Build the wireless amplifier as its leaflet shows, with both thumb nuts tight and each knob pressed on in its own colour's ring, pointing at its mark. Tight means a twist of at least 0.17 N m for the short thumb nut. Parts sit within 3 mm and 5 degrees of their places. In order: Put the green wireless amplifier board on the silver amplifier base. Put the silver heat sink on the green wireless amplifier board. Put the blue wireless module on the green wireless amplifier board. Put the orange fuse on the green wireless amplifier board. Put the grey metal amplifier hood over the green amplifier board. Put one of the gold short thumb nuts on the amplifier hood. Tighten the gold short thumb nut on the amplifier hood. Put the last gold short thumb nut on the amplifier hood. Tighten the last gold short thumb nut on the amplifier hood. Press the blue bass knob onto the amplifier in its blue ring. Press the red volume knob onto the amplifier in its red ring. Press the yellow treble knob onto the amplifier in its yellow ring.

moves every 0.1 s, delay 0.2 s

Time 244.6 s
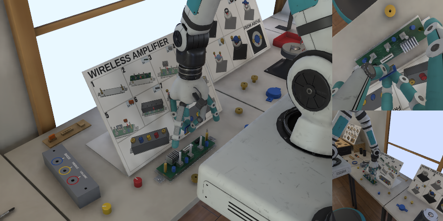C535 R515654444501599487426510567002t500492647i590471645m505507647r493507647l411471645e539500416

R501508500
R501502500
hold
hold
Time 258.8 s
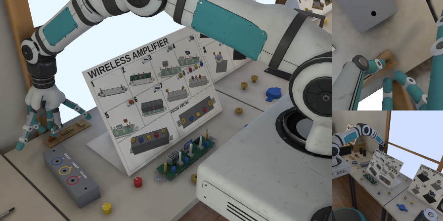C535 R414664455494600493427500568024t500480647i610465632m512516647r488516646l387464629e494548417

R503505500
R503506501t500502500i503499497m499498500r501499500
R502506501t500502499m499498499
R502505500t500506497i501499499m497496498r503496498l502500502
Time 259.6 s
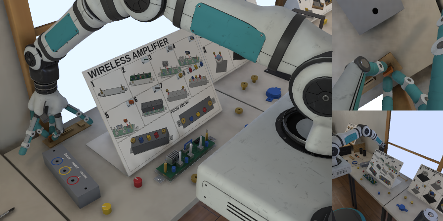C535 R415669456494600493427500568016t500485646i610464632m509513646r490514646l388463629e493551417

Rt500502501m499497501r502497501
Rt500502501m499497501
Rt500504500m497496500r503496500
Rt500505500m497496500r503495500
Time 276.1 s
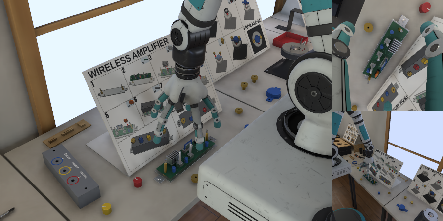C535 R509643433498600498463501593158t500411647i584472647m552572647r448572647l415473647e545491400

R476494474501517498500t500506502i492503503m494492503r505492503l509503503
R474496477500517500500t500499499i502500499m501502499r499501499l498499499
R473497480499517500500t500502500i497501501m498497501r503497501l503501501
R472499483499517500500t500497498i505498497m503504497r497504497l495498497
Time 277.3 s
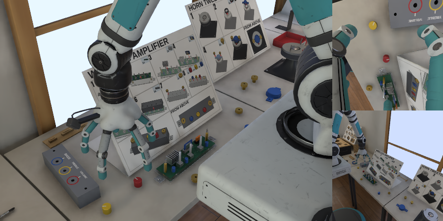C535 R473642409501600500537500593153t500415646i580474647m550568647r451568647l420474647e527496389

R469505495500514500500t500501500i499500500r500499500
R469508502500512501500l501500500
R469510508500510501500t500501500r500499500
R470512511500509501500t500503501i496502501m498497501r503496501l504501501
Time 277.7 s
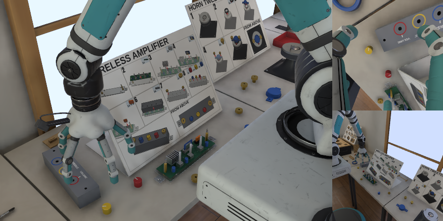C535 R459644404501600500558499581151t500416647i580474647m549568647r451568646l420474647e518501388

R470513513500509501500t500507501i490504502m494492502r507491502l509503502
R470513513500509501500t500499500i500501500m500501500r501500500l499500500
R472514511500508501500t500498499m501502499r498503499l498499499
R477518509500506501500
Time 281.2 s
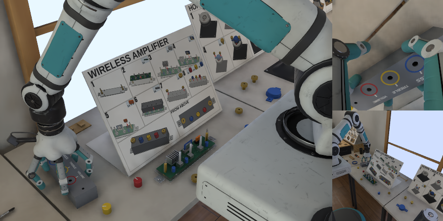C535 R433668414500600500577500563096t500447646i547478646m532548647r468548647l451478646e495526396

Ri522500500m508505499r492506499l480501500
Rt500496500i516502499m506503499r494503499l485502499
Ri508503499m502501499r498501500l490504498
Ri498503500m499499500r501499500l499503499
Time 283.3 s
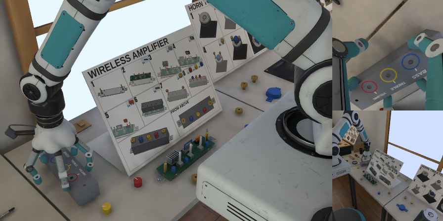C535 R433662414500600500577500563112t500438647i563480647m538552647r462553647l437480647e498522395

Ri494499500m498499500r502499500l506499500
Rr502499500
Ri497500500l503499500
Rt500496500i502499500m501503500r499502500l498498500
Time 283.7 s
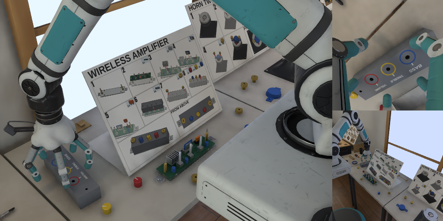C535 R434660414500600500577500563111t500437647i562481646m538551646r462551647l437481647e499521395

R501499499500499500500t500493500i506498500m504506500r497505500l494498500
Rt500490500i509497500m506508500r495508500l491497500
R500499499t500489500i511497500m507509500r493509500l490497500
R500499498t500489500i511496500m507509500r493510500l489496500
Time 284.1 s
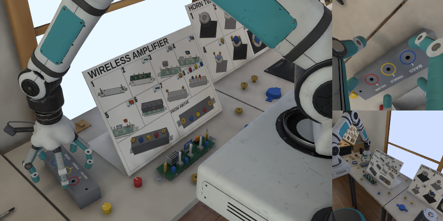C535 R433660413500600500577500564115t500434647i562480647m538553646r461553647l437480647e499521395

Rt500490500i509497500m506508500r494508500l491497500
R501499499t500494500i506498500l494498500
R501500499t500498500
R501501499
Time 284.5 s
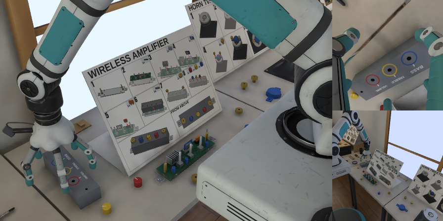C535 R433660413501600500577500564145t500419647i576475647m547565647r453565647l424475647e498521394

R501503499
R501505500
R501508500
R501509500
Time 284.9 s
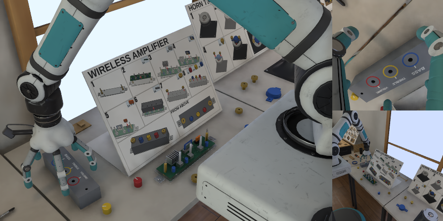C535 R433661412501600500577500564148t500418647i578475647m548566647r452566647l422475647e498522394

R502510500
R502509500
R501507501
R501505501
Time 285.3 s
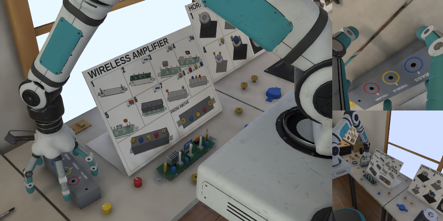C535 R433665412501600500577500564148t500418647i578475647m548566647r452566647l422475647e496525395

R501502500
hold
hold
hold
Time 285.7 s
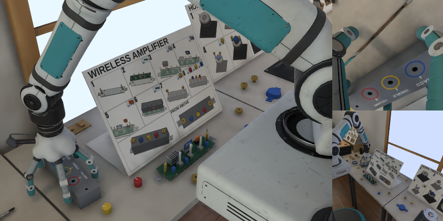C535 R433668413501600500577500564148t500418647i578475647m548566647r452566647l422475647e495526395

hold
hold
hold
R502498501
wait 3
Rt500504500i497501500m498497500r502498500l503501500
R502499500t500507500i494502500m496495500r504495500l506502500
R503499500t500510500i491503500m494492500r505493500l509503500
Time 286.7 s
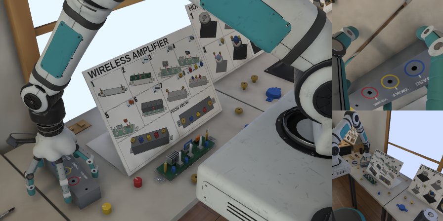C535 R433668413500600500577500564147t500418647i578475647m548566647r452566647l422475647e495526395

Rt500509500i495502500m497496500r506492500l505501500
R502499501t500507500i495502500m496495500r506492500l505502500
R503499501t500505500i494502500m496495500r505492500l505502500
Rt500505500i492503500m495493500r506492500l508503500
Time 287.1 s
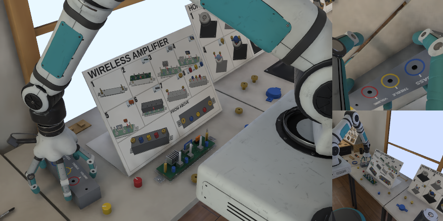C535 R434668413500600500577500564130t500428647i570477647m543559647r457559647l430477647e495526395

Rt500506500i490503500m494492500r502497500l510503500
Rt500506500i495501500m497496500r499502500l505501500
Rt500505500i495502500m500499500l505502500
R501499500t500499500i496502500m501500500l504502500
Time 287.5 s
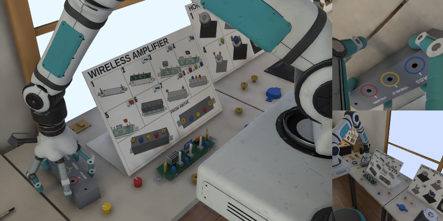C535 R434668413500600500577500564113t500436647i562480647m538552646r462552647l438479647e496526395

Rt500499500
Rt500501500
Rt500501500i496502500m497496500r502497500l504502500
Rt500510499i484506498m489485499r510485499l516506498
Rt500520497i470511494m480472495r519473495l530511494
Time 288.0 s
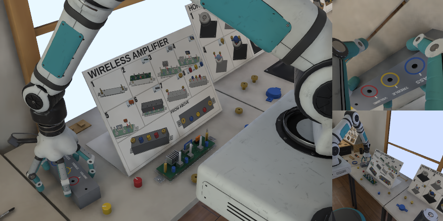C535 R434668413500600500577500564114t500438647i558480647m538553646r461554647l442480647e495526395

Rt500525495i464513490m476466491r523467492l536513490
Rt500492501i509501501m502499500r499499500l491501501
Ri520504502m506502500l481501502
Ri526506502m508503500r493502500l474502502
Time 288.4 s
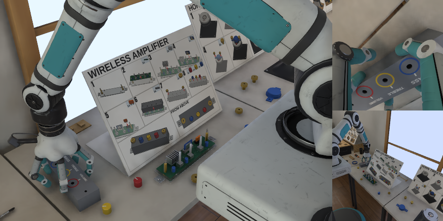C535 R434668413501600500577500564084t500460643i537477644m529546646r470546646l463477644e495526395

Ri520505500m507500500r494500500l481502500
Rt500503500i503505500m503499500r497499500l497506500
Rt500505500i497502500m501499500r500499500l502505500
Ri492502500r500499500l508505500
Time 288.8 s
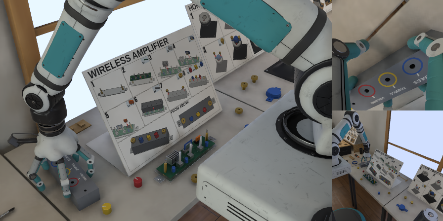C535 R434668413501600500577500564107t500440647i562480646m536551646r464550646l438477646e495526395

Ri495502500m500499500r500499500l504503500
Ri495502500l505503500
Ri495503500l504503500
hold
Ri495503500r499499500l504503500
Rl504503500
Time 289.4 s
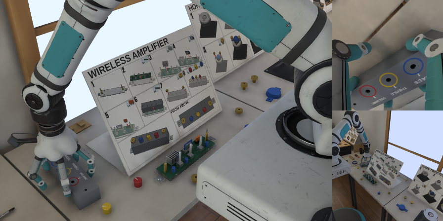C535 R434668413500600500577500564105t500445647i558480646m537552646r464552646l441479646e495526395

Rl504503500
Rm501498500l504503500
Rt500503499i496503500m498494500r502495500l504503500
Rt500512498i484507498m490484499r510484499l516507498
Rt500522495i470511493m481472495r519472495l529511494
Rt500522495i468513491m479469493r521469493l532513492
Rt500488502i506502501m499494500r501495500l495503501
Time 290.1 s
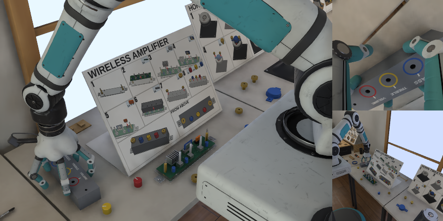C535 R434668413501600500577500564097t500453646i549480646m535550646r465550646l449480646e495526395

Ri516507502r498497500l487504502
Ri519508502r497496500l483505502
Ri516508500m503495500l486506501
Ri510506500m503493500r497493500l490506500
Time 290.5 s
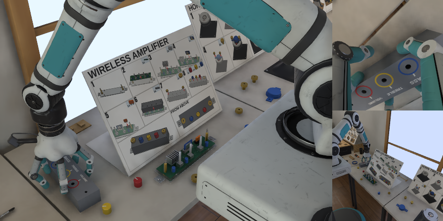C535 R434668413501600500577500564094t500448647i547477646m531548646r469548647l453477646e495526395

Ri508507500m503492500l492508500
Ri506509500m503491500r497492500l494509500
R501498500i504510500m503490500r497491500l495510500
R501496500i503511500l496511500
R501493500i502511500m503488500r497489499l497512500
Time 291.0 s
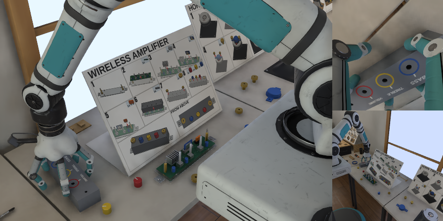C535 R434668413501600500577500564098t500445647i556478647m531549647r469548647l445477647e495526395

R502491500i502512500r497488499l497513500
R502491500i501513499m503486499r497487499l498514499
R501490500i501513499r497486499
R501490501i500514499m504484499l499515499
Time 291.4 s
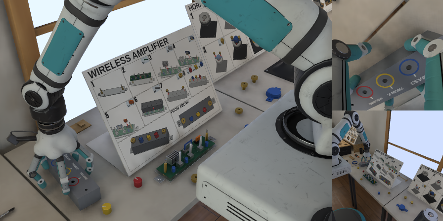C535 R434666413500600500577500564099t500445647i555479647m532549647r468549647l445479647e496524395

R501492501m504484498r497484498l500515499
R501494500i500515499m504483498l500516499
R501495500i499516499m504482498r497483498l501516499
R501497500m504481498r497482498l502517499
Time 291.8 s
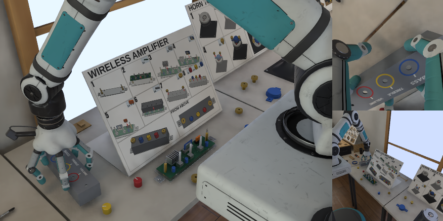C535 R434663413500600500577500564099t500445647i555479647m532549647r468549647l445480647e498522395

Ri498517499m504480498r496481498l502517499
Ri498518498m504479497r496480497l502518498
Ri497518498r496479497l503519498
R501497500i497519498m504478497r496478497
R503494500500499500500i496520498m505477497l504520498
R505490499500498500500m505476497r496477497
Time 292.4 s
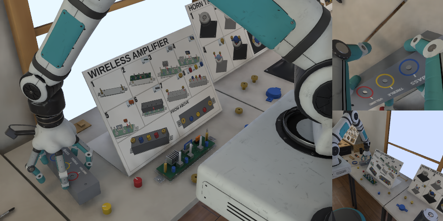C535 R434662413500600500577500564098t500445647i555480647m532549647r468549646l445480647e498522395

R508486498500496499500i495521497m505476496r496476497l505521497
R510485496500495499500m505475496r496475497l505522497
R512487494500492500500i495522497m505474496r496474496l506522497
R514489492500488500500i494523497m505473496l506523497
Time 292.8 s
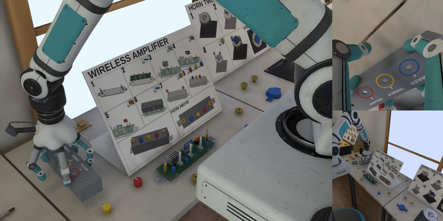C535 R436658413501600500575499567098t500445647i555480647m532549647r468549646l445480647e500519394

R515491491500486499500r496473496
R515493491500486499500i493524497m504472495r496472496l507524496
R515495491500487500500i493525497m504471495r496471496
R516495491500487500500i492525496r496470495l508525496
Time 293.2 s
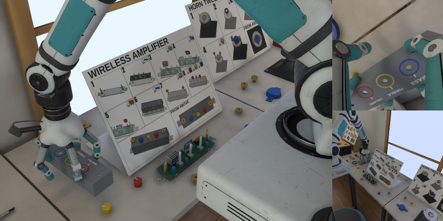C535 R440654410501600500565499576098t500445647i555480646m532549647r468549646l445480647e504514392

R516495490500486500500i492526496m504470495
R516496490500486500500i491527496m504469495r496469495l508526496
R516496490500487500500m504468494l509527496
R516496490500487500500i491528495r496468494l509527495
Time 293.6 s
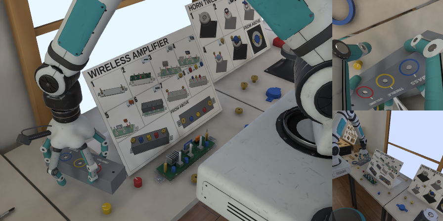C535 R447652406501600500547499588098t500445647i555480646m532548647r468549647l446480646e508509389

R516496490500487500500i490528495m504467494r496467494l509528495
R516496491499487500500i490529495r496466494l510528495
R516496492499486499500m504466493r496466493l510529495
R517497493500486499500i489530495m504465493r496465493
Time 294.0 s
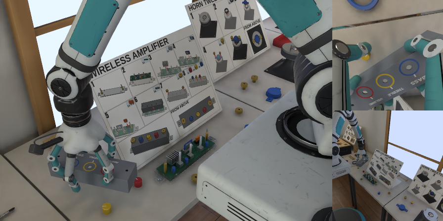C535 R453651401501600501528499596098t500445647i554480646m532548647r468549647l446480646e512505387

R516497495500487500500i489531495r496464493l511530495
R516497497500487500500i488531494m504464492l511530494
R517497500500487500500i488532494m504463492r496463492l511531494
R518498502500487500500r496462492l512532494
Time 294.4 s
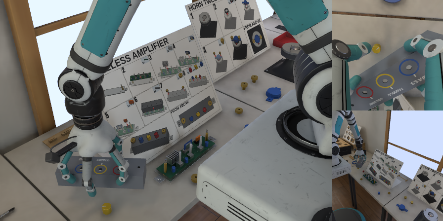C535 R460650398502600501507499600098t500445647i554480647m533548647r468548647l446480646e515502386

R518498503500486500500i487533494m504462492
R517498504500486500500i487533493m503461491r496461491l512533493
R517498505500487500500i487534493l513533493
R517498505500487500500i487535492m503460491r496460491l513534493
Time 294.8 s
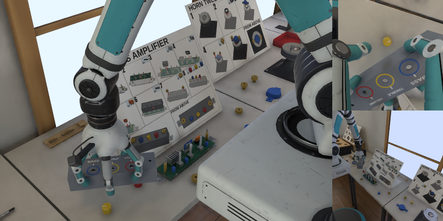C535 R468650398501600501483499599098t500445647i554480647m533548647r467548647l446480647e519500386

R517498504500487500500
R517499505500487500500i486536492m503459490r497459490l514535492
R517498506500486500500i486536491r497458490
R518498506500486500500i486537491m503458490l514536492
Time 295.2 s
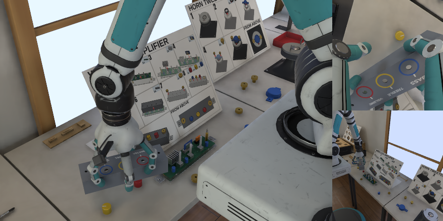C535 R475649400501600501463500593098t500445647i554480647m532548647r467548647l446480647e523498387

R519499507501487500500m503458489r497457489l514537491
R519499510501488500500i485537491m503457489l515537491
R521499513500491500500i485537491r497456489
R522499516500494500500i484538490m503456488r497456488
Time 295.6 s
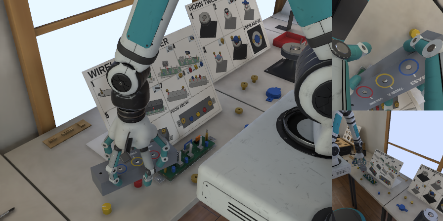C535 R482649403500600501444499583098t500445647i554480647m532548647r467548647l446480647e526496388

R522498518500496500500r497455488l516537491
R523498520500497499500m503455488
R523499522500497499500i483538489m503455487l516538490
R524499523501496500500r498454487l517538490
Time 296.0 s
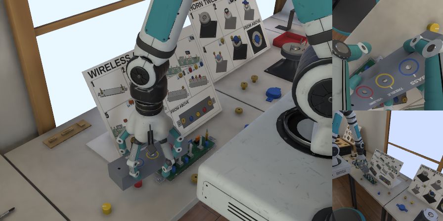C535 R491649410500600501435499576098t500445647i554480647m532548647r467548647l446480647e531494391

R524499523501496500500
R524499523501497500500i483538489m502454487
R524499523500497500500i482538489r499454487l518538490
R524500523500497500500m502454486r499453486
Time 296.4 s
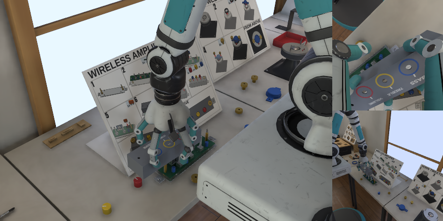C535 R500649419500600501431500573097t500445647i553479647m532547647r467547647l447479647e535494396

R521501520501497500500r500453486l518539489
R518501517i481538489m502454486l519539489
R514501513m501454486l519539489
R510501509
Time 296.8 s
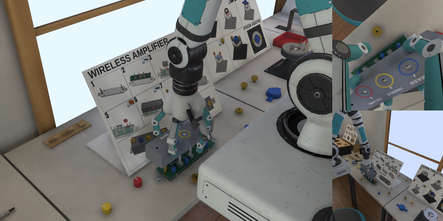C535 R511650430500600501428499569097t500445647i553479646m532547647r467547647l447479647e540494402

R505500505m501453486l520539489
Ri480539488r501453485
Rm501453485l521539489
Rr502453485
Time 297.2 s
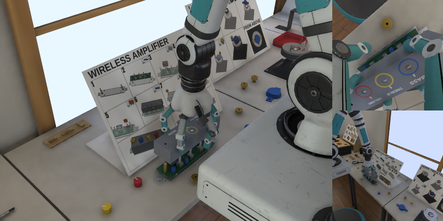C535 R515651434500600501427499569096t500445647i553479646m532547647r467546647l447478647e541494404

Ri479539488
R501500499499499499500l522539488
R501502499498498499500r503454484
R501503500i478539488r503454484l522540488
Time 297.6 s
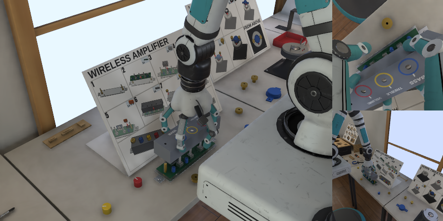C535 R515651434500600501427499569095t500445647i553479646m531546647r466545647l447477646e541494404

R501504500l522542488
R501505499i477539487m501453485l522542487
R501506499
R501507500r504455485l523543487
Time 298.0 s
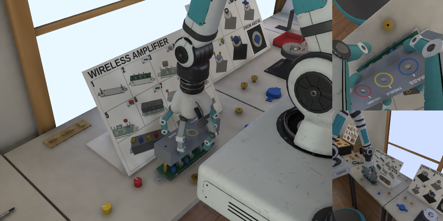C535 R515653434501600500426501568095t500445647i553479646m531546646r466544647l448476646e540495406

R501508500i476539487
R501509500r505456485
R501509500l523544487
R501508500i475540487l524544487
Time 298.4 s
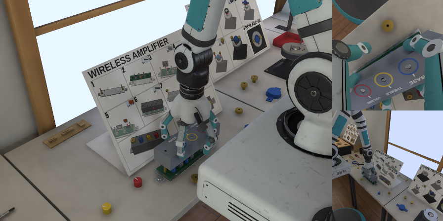C535 R515657434501600500426501568094t500445647i553479646m531546647r466544646l448475646e537498409

R501506500i475540486r506456485l524544486
R502504500
R502503499i474540486r506457485
R501501499l525544486
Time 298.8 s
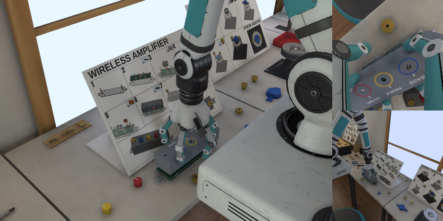C535 R515660434501600500426501568094t500445647i553479646m531546647r466544646l448475646e534500412

hold
R501499500i473540486r507457486
hold
Ri472540485l526544486
R501499500500499501500l526544485
R500499501501498501500r508458486
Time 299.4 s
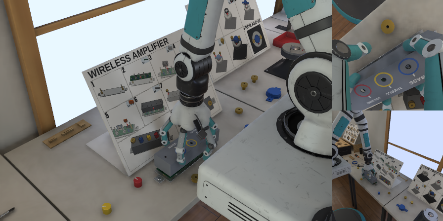C535 R515662434501600500426501568094t500445647i553479646m531546647r466544646l448475646e533501413

hold
R500498501i471540485l526544485
R501499501l527544485
R501501500
